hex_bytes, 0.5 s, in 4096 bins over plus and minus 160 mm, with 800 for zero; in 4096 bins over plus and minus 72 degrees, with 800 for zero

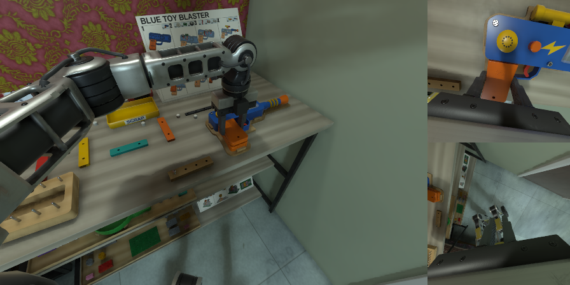R 322 95 138, 0 100 0, 89 0 -46, 15. L 53 338 400, 0 100 0, 92 0 39, 51. Base. Head 12 45. Camera 383, 0 71 71, 100 0 0

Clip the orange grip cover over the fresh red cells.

800800800800800800DC47FC80E86780080080098B800800800800800
